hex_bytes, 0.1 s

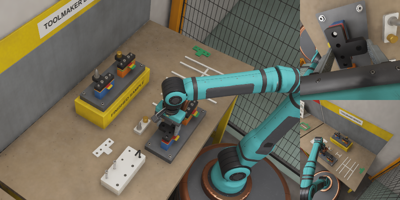R 150 1190 882, 0 100 0, -84 0 54, 72. Camera 1292, 5 76 65, 100 -7 0

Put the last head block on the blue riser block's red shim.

8017FB81480080080070B
